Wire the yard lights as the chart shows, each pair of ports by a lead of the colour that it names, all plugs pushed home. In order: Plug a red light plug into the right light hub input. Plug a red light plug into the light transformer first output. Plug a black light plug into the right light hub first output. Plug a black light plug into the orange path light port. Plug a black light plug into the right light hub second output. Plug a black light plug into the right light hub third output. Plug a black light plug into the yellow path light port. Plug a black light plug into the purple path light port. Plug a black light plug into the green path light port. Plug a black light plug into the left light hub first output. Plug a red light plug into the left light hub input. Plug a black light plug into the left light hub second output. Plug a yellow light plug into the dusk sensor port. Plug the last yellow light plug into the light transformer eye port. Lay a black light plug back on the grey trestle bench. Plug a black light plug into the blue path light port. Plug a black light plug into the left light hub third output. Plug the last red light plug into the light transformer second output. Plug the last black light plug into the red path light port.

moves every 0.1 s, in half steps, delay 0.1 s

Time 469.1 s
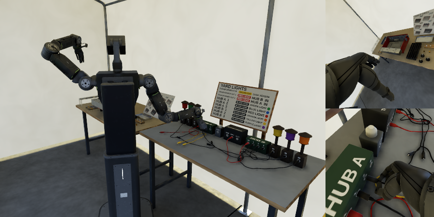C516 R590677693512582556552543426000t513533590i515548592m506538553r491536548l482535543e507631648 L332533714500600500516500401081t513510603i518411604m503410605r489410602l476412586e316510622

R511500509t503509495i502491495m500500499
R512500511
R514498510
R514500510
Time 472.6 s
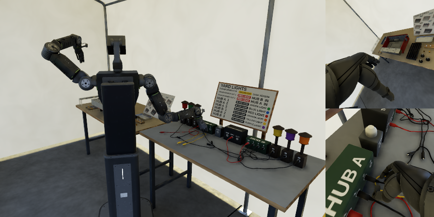C516 R590677693512582556552543426013t514521591i514558591m506537561r492534554l482532549e507631648 L332533714500600500516500401081t513510603i518411604m503410605r489410602l476412586e316510621

hold
R499496498r500500501
R497484497t500501500
R494472494
R489462491
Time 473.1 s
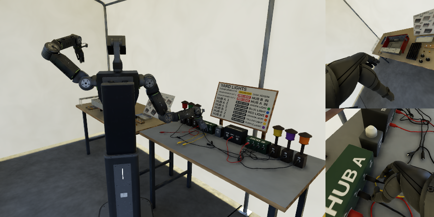C516 R590676693512582556552543426015t514520591i514558592m506537563r492534555l482533550e506631648 L332533714500600500516500401081t513510603i518411604m503410605r489410602l476412586e316510622

R486460488e482506508
R489470491e481504512
R494484494e487502512
hold
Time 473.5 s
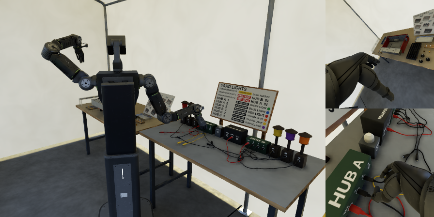C516 R588670692512582556552543426015t514520591i514558592m506537563r492534555l482533550e504632648 L332533714500600500516500401081t513510603i518411604m503410605r489410602l476412586e316510622

hold
hold
R496498495499496498500
R493496490499492496500
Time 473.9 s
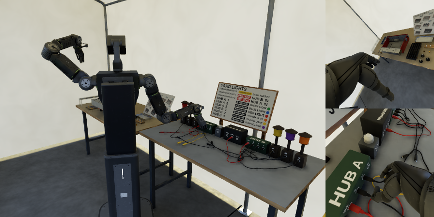C516 R588669692512582556552543426015t514520591i514558592m506537563r492534555l482533550e503632649 L332533714500600500516500401081t513510603i518411604m503410605r489410602l476412586e316510622

R486496481496486493500
R480494477495480491500
R475494472494474487500
R471492469493470485500
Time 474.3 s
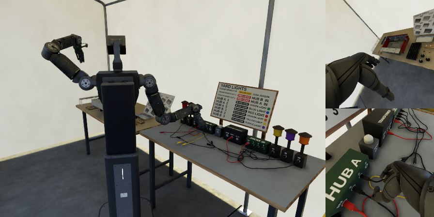C516 R585668689510583555561538430015t514520591i514558592m506537563r492534555l482533550e501634645 L332533714500600500516500401081t513510603i518411604m503410605r489410602l476412586e316510621

R471490467493468483500
R470490465493466483500
R472492465495464485500
R475496466496464487500
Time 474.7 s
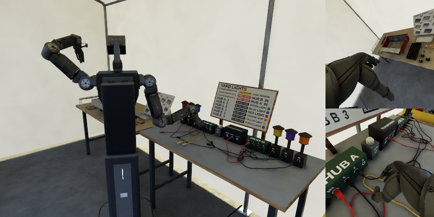C516 R580667683508585553576528442015t514520591i514558592m506537563r492534555l482533550e495636635 L332533714500600500516500401081t513510603i518411604m503410605r489410602l476412586e316510622

R479498467496464489500
R482500470497464490500
R483500472499462492500
R483502474499462492500
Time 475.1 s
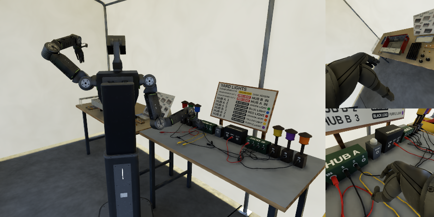C516 R576667678503586552589521460015t514520591i514558592m506537563r492534555l482533550e492636624 L332533714500600500516500401081t513510603i518411604m503410605r489410602l476412586e316510622

R485498473499462492500
R485498473499462492500
R486498475499462492500e506478433
R485500478499462492500e509476434
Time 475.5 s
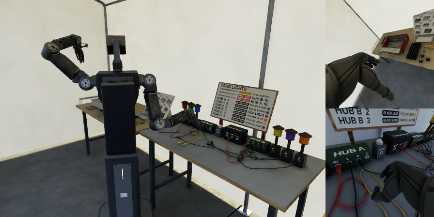C516 R573667674495586551597516482015t514520591i514558592m506537563r492534555l482533550e491634613 L332533714500600500516500401081t513510603i518411604m503410605r489410602l476412586e316510622

R485500480501462491500e510472438
R487500479502462493500
R489500478502462493500
R491500480502462493500
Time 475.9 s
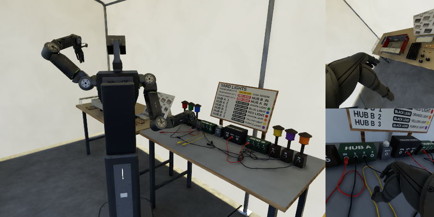C516 R570667670487586549599511507015t514520591i514558592m506537563r492534555l482533550e493628599 L332533714500600500516500401081t513510603i518411604m503410605r489410602l476412586e316510622

R491500480502462493500
R491500480502462493500
R491502478502462493500
R490502480503462495500
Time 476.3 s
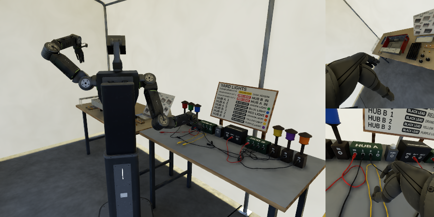C516 R568667667481587546596507527015t514520591i514558592m506537563r492534555l482533550e496623593 L332533714500600500516500401081t513510603i518411604m503410605r489410602l476412586e316510622

R488502481503462495500
R489502485505462496500
R488502483503462497500
R490500482503462497500
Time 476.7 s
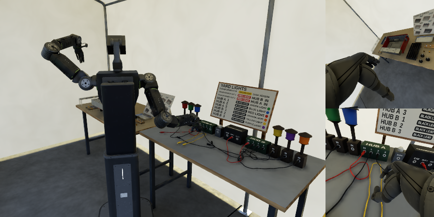C516 R566668663473587542587503549015t514520591i514558592m506537563r492534555l482533550e501616587 L332533714500600500516500401081t513510603i518411604m503410605r489410602l476412586e316510622

R490500482503462497500
R488502483503462497500
R488502483504462499500
R488502483502460499500
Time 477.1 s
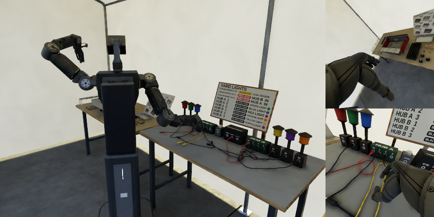C516 R563668660465587536572500570015t514520591i514558592m506537563r492534555l482533550e506612585 L332533714500600500516500401081t513510603i518411604m503410605r489410602l476412586e316510622

R490502480502460499500
R490500480502460499500
R490502480500462500500
R491502484500462500500
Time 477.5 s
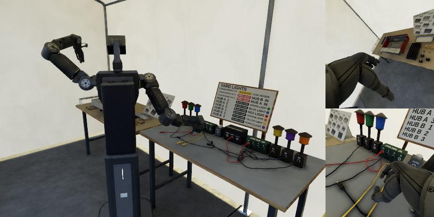C516 R561668656459586529556499583015t514520591i514558592m506537563r492534555l482533550e508611585 L332533714500600500516500401081t513510603i518411604m503410605r489410602l476412586e316510622

R491502484500462500500
R490502482500462500500
R488504483500460500500
R488504481500460500500
